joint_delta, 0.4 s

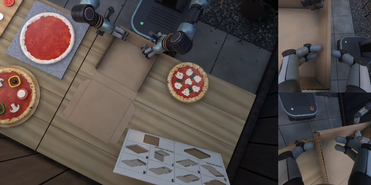R joints 24 -7 75 26 -110 -73, 488 -71 28, -24 50 -83, 18 87 47, 49, tips 0 -34 131, 12 33 132, -12 33 132. L joints 12 -5 89 32 -99 2, 478 62 21, -2 -60 -80, -100 7 -3, 24, tips 0 21 128, 12 -15 129, -12 -25 130. Torso joints 739. Base. Camera 852 206 1086, -14 -7 -99, -44 90 0

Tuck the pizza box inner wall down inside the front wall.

R500500501500499500500t500500500i500500500m500500500 L492497505492508492503t500502500i500499500m500498500 B500500500
